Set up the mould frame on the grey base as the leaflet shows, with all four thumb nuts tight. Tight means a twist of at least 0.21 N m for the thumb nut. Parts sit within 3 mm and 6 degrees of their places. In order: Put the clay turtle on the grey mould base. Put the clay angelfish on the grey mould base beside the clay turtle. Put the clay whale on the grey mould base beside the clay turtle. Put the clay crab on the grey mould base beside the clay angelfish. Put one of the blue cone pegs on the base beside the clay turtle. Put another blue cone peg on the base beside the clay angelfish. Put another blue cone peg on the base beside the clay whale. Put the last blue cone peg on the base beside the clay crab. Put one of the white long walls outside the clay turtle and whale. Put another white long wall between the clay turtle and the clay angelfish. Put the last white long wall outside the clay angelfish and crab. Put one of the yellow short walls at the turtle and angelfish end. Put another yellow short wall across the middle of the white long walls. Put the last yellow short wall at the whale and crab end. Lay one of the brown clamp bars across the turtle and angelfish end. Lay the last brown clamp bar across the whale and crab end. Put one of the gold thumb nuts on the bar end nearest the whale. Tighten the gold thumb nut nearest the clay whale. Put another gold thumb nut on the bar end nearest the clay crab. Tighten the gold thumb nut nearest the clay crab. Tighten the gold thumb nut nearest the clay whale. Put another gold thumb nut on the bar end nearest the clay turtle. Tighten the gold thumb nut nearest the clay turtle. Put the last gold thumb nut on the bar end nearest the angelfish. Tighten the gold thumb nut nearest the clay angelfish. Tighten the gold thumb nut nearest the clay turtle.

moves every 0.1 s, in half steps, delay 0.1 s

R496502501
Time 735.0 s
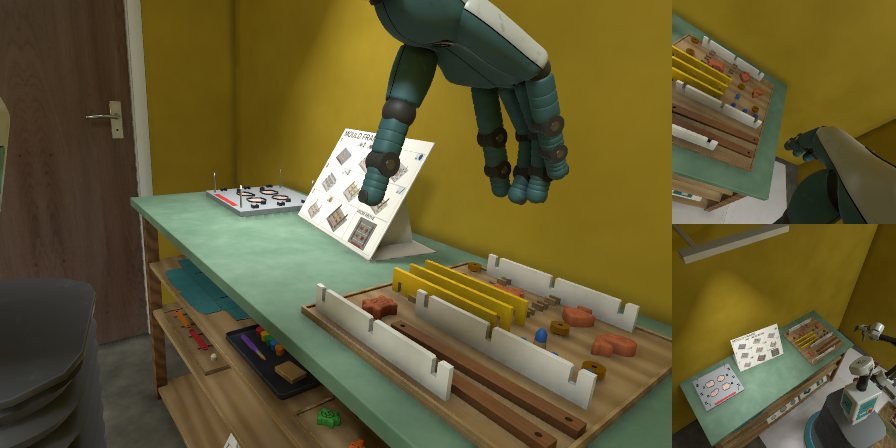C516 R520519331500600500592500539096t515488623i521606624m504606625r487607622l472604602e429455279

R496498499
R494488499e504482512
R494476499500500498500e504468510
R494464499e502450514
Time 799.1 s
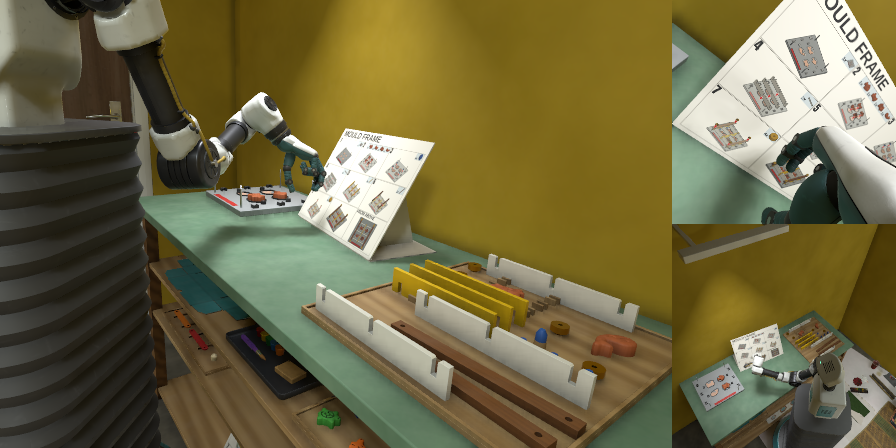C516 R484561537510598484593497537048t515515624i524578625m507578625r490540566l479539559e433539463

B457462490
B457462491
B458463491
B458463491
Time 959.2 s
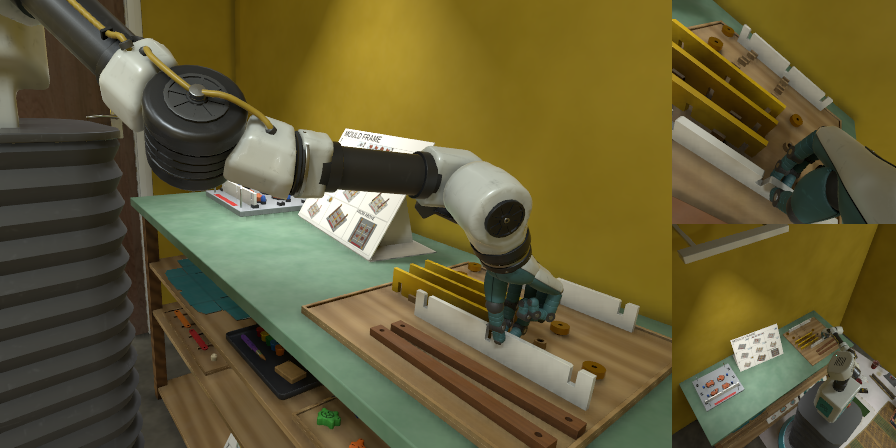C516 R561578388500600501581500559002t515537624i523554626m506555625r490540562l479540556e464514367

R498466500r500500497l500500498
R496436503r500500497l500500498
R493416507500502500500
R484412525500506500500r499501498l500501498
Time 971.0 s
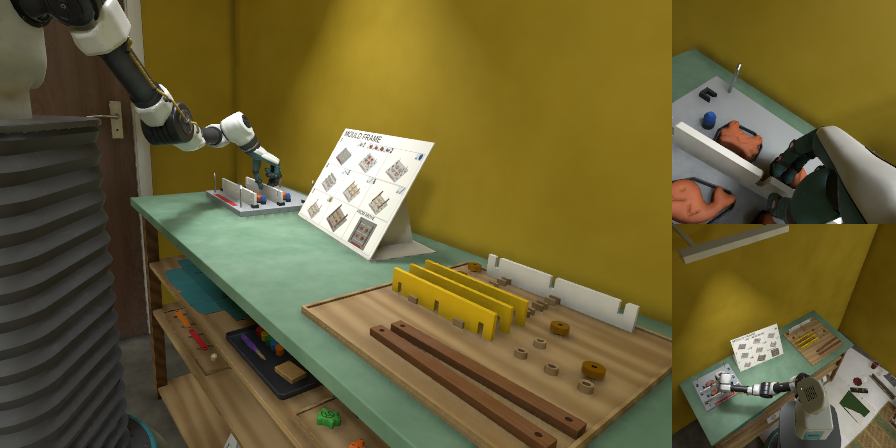C516 R444573616498600508583497555017t515531624i524563625m507563625r490540563l479538559e403524519

R501410496r500500502
R499396494r500500502
R492392485
R472402462
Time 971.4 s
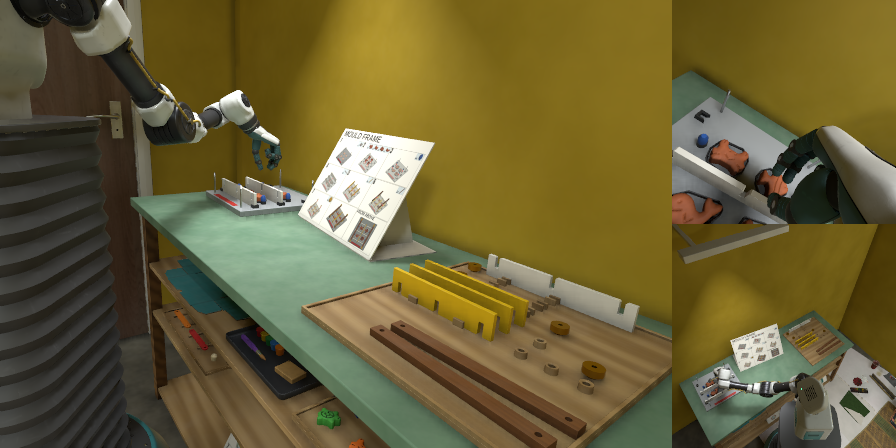C516 R443551614498600509583497555017t515531624i524563625m507563625r490540565l479539559e404523520

R452420441
R435452423
R430474418
R437494425
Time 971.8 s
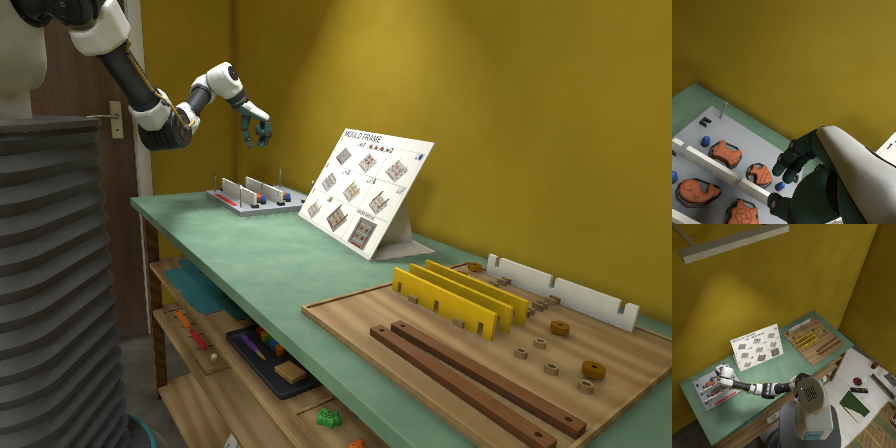C516 R431539601498600509583496555017t515531624i524563625m507563625r490540566l479539559e399530513

R454500443
R476504467
R492504485
hold
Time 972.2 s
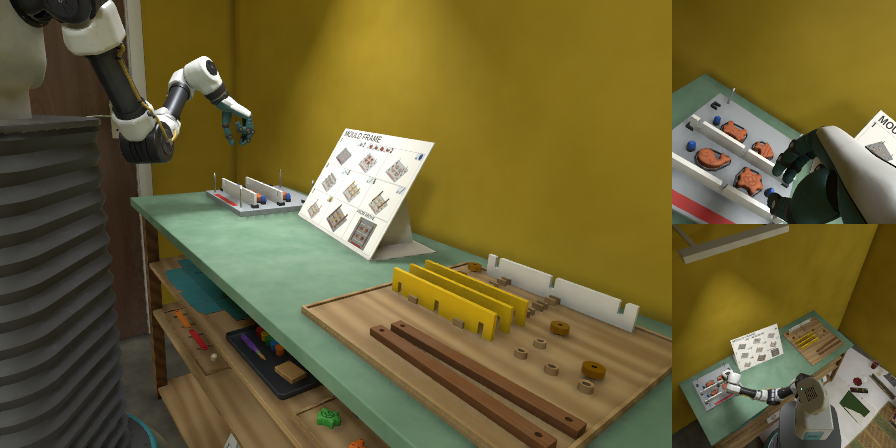C516 R425539594498600509583497555017t515531624i524563625m507563625r490540566l479539559e394534508

hold
hold
B499499500
B497496498
B493492496
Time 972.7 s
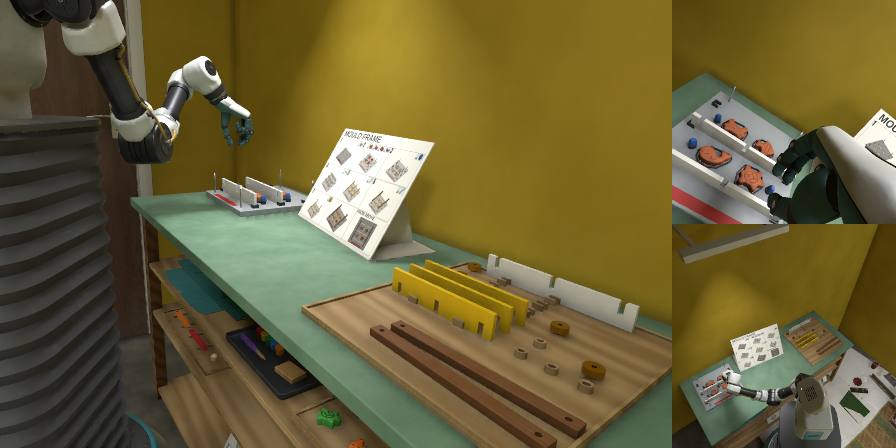C516 R425539593498600508583497555017t515531624i524563625m507563625r490540566l479539559e394534508

B489487493
B485483491
B481479489
B478475488
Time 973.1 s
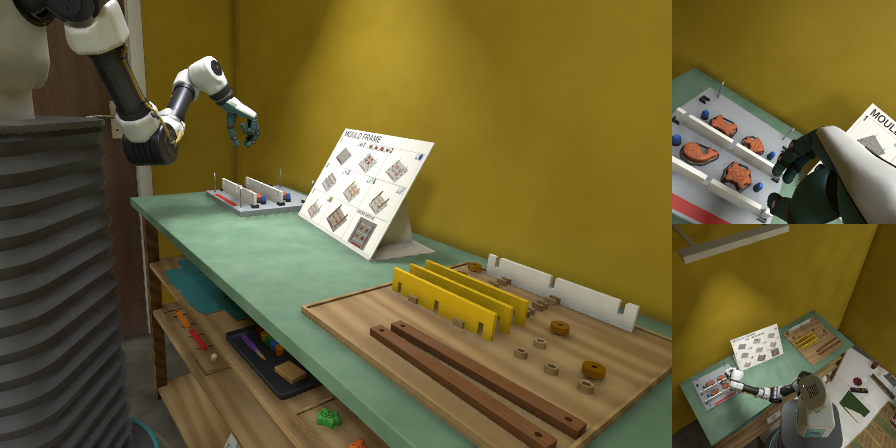C516 R435539585498600508585497553017t515531624i524563625m507563625r490540566l479539559e402534500

B475472486
B471468485
B468465483
B468464481
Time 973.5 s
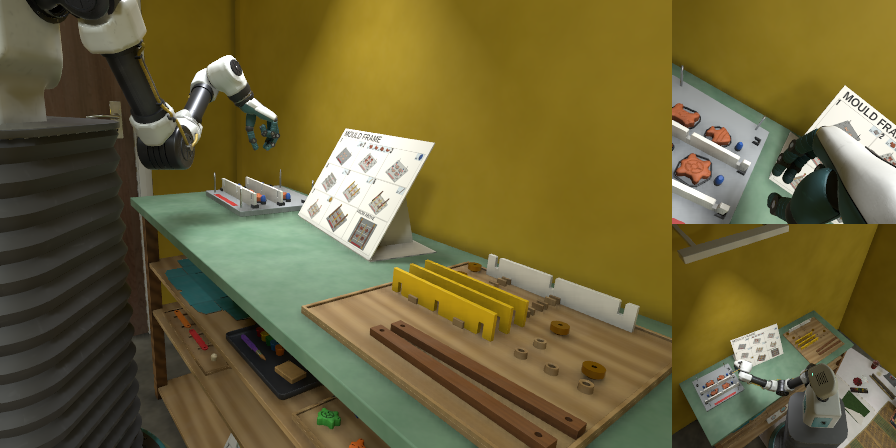C516 R454539569498600508587497549017t515531624i524563625m507563625r490540566l479539559e414534487

B466463480
B465462480
B464461480
B464460479
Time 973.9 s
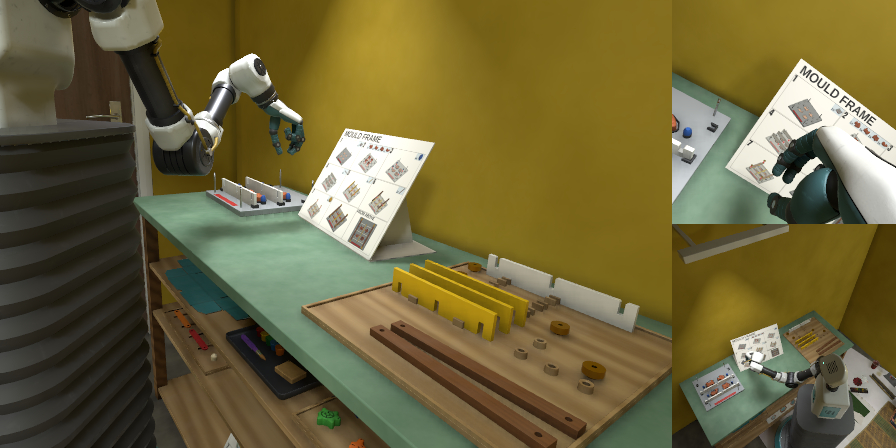C516 R472539551499600508589497545017t515531624i524563625m507563625r490540566l479539559e431534468

B464460479
B465461479
B466462480
B467463481
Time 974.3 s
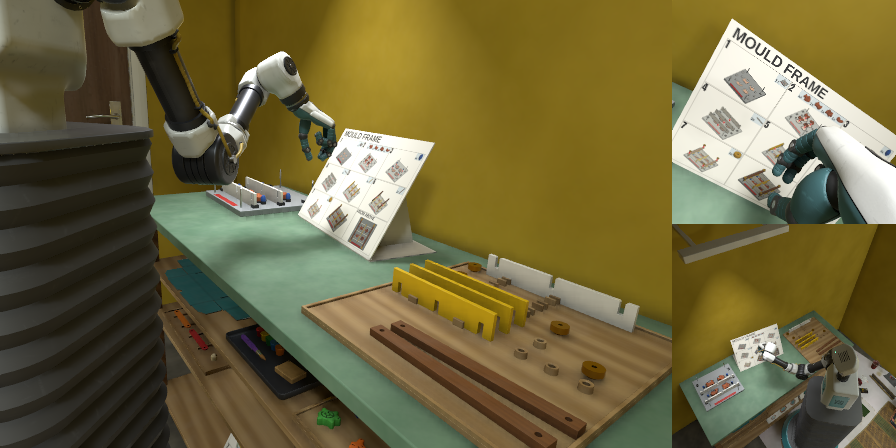C516 R494539527499600508592497539017t515531624i524563625m507563625r490540566l479539559e447534448

B469466483
B472468484
B475472485
B478475487
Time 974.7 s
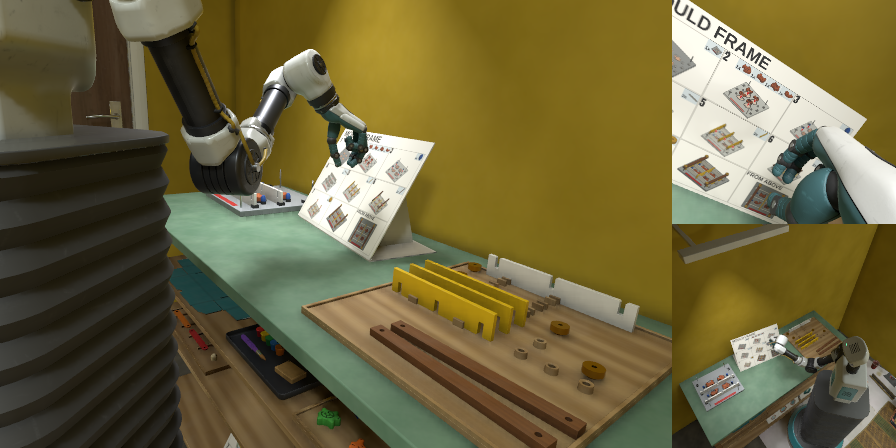C516 R512539505500600509594497534017t515531624i524563625m507563625r490540566l479539559e459534431

B480479489
B484482491
B488486493
B492491496
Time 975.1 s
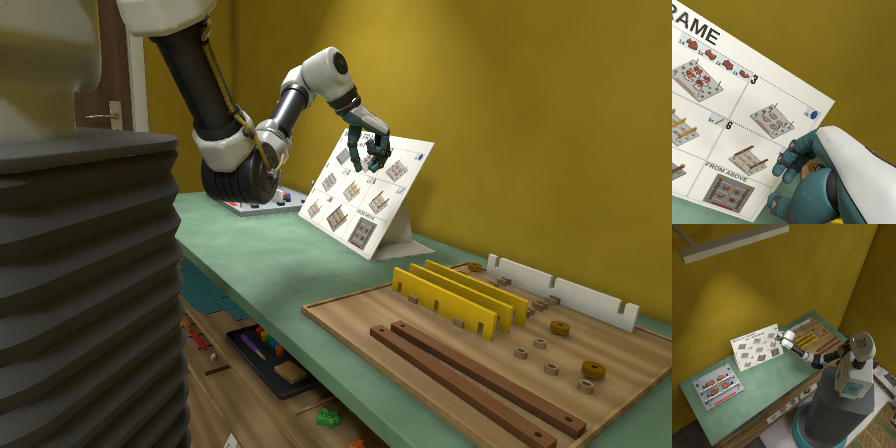C516 R520539493500600509595497532017t515531624i524563625m507563625r490540566l479539559e466534420

hold
hold
hold
hold
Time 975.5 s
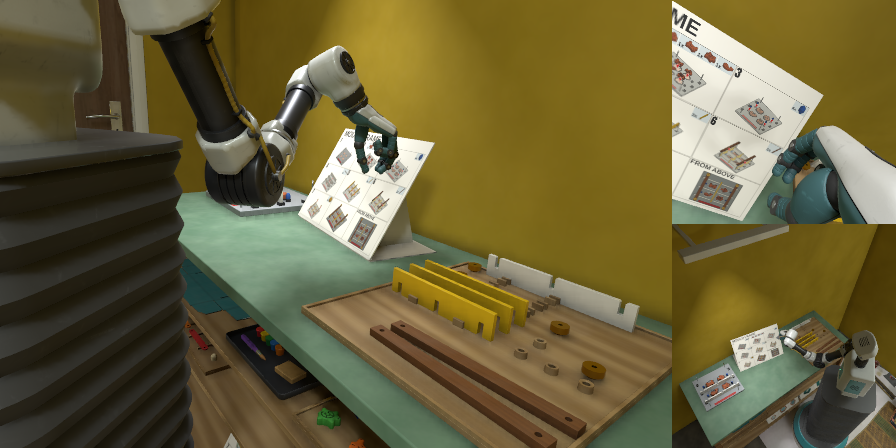C516 R521539492500600508595497532017t515531624i524563625m507563625r490540566l479539559e467534419

hold
hold
hold
R522500486500498500500m500501500
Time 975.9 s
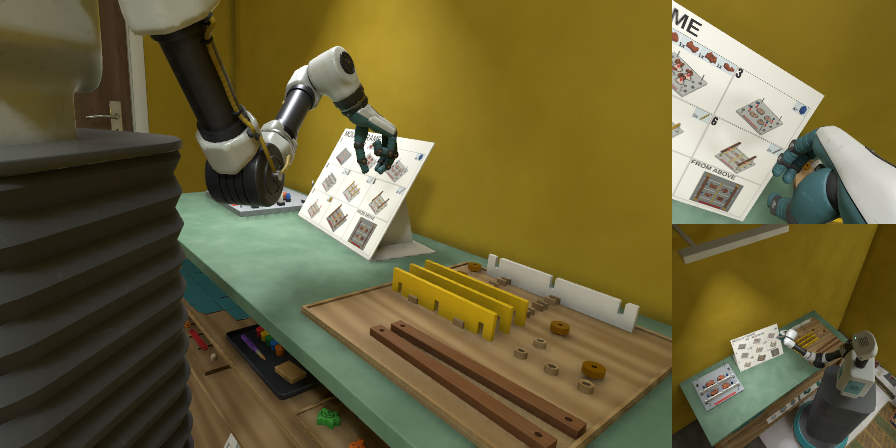C516 R521539492500600508595497532017t515531624i524563625m507563625r490540566l479539559e467534419

R550500470498494500500
R579500453498492498500
R593502446498490500500
R598502443498490500500
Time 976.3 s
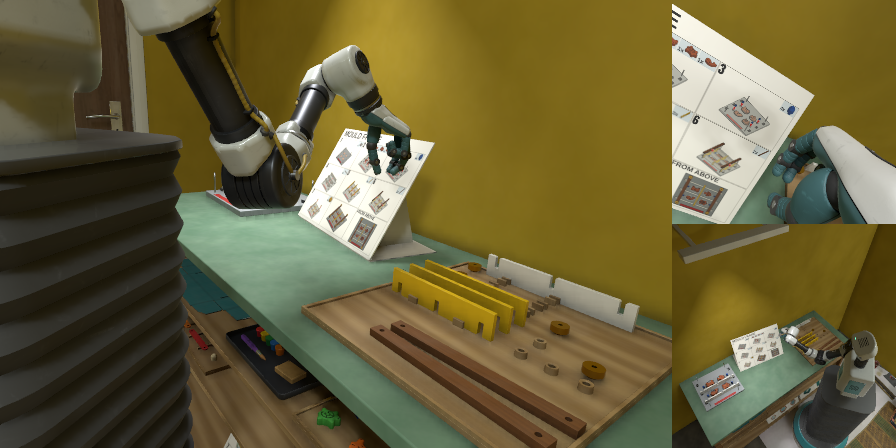C516 R535539484500600507593498536017t515531624i524563625m507564625r490540566l479539559e482534410

R600502441498488500500
R598500442496490499500
R600498441496490499500
R598500443498490498500
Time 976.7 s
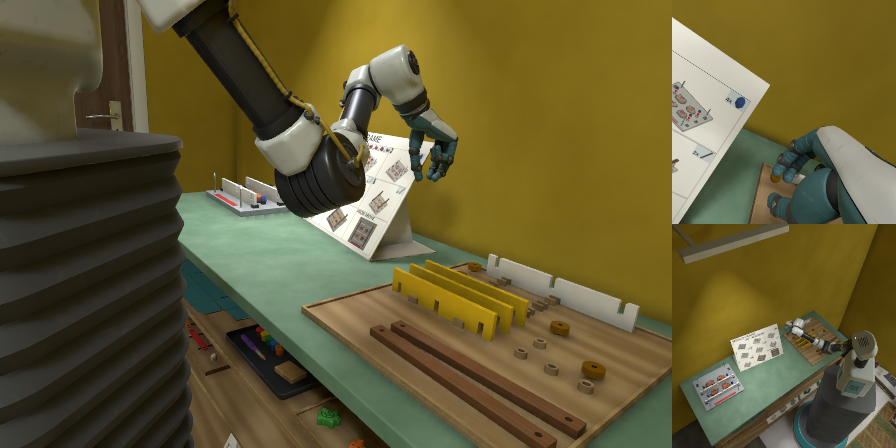C516 R553539474499600505591499542017t515531624i524563625m507564625r490540566l479539559e502526394

R600500441498488498500
R600500441498488498500
R600500443498490498500
R598502443498490498500
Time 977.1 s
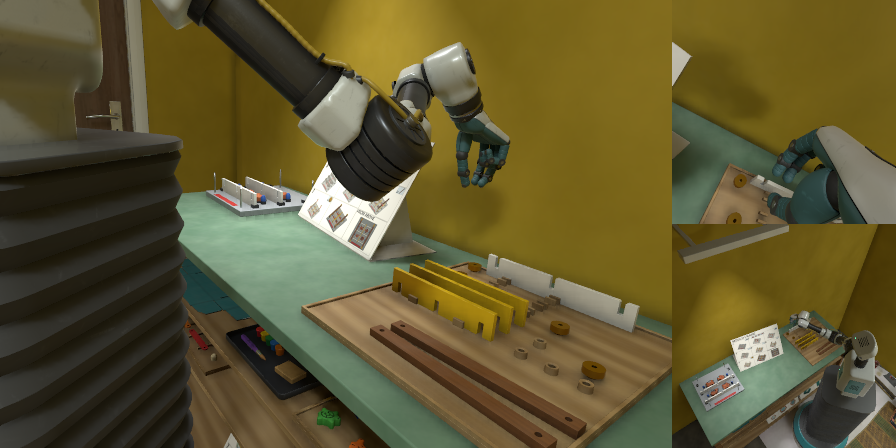C516 R573539463499600503587499550017t515531624i524563625m507564625r490540566l479539559e517513379

R596508444498490498500
R594524444498490498500
R587546449498490498500
R569570460
